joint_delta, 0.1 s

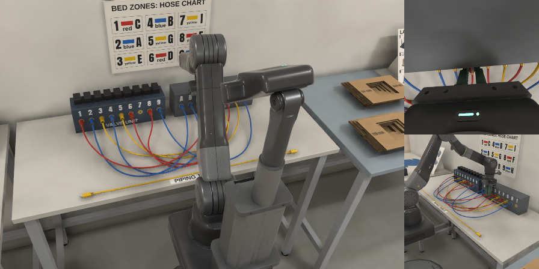R joints 8 41 74 0 65 -8, 599 -140 68, 0 0 -100, 0 -100 0, 15. Torso joints 405. Base. Camera -611 331 1006, 71 -28 -65, -33 -94 6

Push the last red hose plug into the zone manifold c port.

R498511479500510501485 B500500500
